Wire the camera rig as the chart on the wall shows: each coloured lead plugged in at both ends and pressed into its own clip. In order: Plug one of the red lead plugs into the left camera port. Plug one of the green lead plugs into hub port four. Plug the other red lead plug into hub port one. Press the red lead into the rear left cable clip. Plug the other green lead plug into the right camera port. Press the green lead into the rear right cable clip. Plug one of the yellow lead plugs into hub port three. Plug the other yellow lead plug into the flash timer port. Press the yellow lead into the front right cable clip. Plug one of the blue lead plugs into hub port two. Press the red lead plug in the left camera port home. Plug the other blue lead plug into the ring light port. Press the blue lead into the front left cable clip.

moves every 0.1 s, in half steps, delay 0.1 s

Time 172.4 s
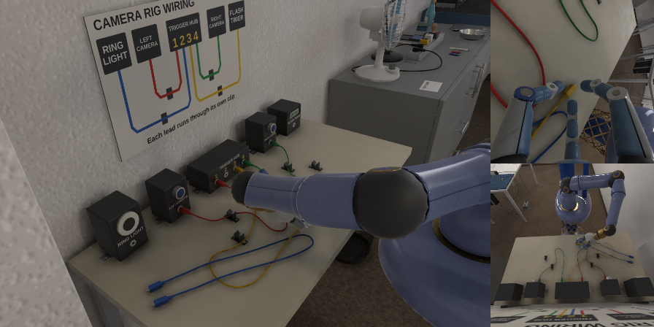C533 R528663434550572549586464465032t500476647i521511647m479512646e544584345

R523518497501498501500e510522479
R514524500e503514491
R506524500
R503520500
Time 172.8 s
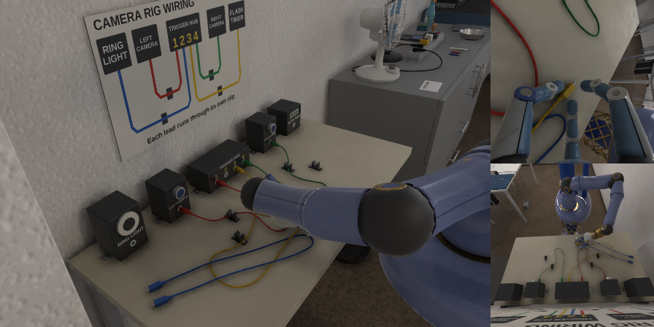C533 R532667433549572549587464465032t500476647i521511647m479512646e545589342

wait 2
Rt500497501
Rt500496502m499499501
R501506499t500500502i497499500m501498501
R500510500t500503501i495498500m506495501
R500514500t500503501m504497500
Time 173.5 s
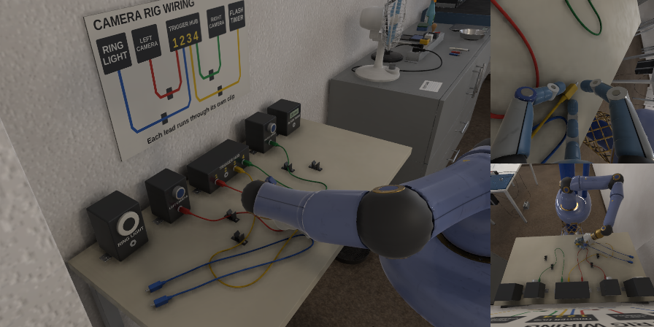C533 R532668434549572550587465465029t500479646i520511647m481512647e545590342

R503514500t500503501i495497500m504496500
R503510500t500501502i495497500m502497500
Rt500501500i493496496m505494497
Rt500505497i487492492m512490492
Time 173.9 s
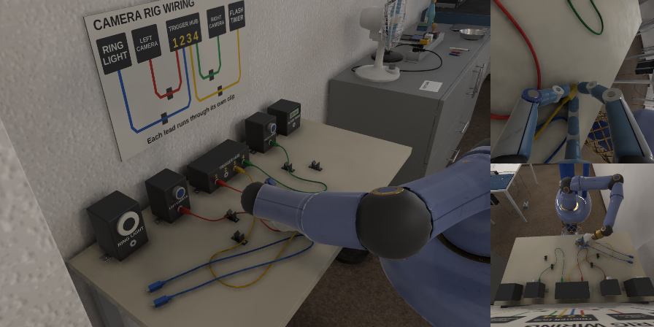C533 R532669433549572550587465465014t500488645i515509647m488510646e545590342

Rt500508495i485492490m516487489
Rt500507496i490494494m513488491
R503500500t500508496i489494493m515487490
R500494500t500509495i488494492m515487489
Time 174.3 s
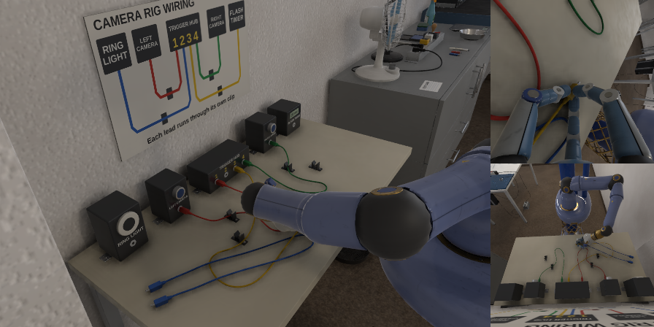C533 R532669434549571550587465465008t500489644i509505643m489510645e544591342

R500484500t500510495
R500476500i492496495
R501472501t500506497i500500501m510490493
R501472501i501501502
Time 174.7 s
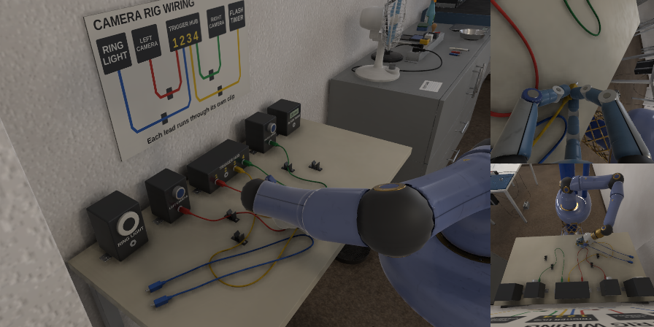C533 R532666433549572550587465465005t500488644i504503640m489509645e545589342

R500482500
hold
Rm509489494
hold
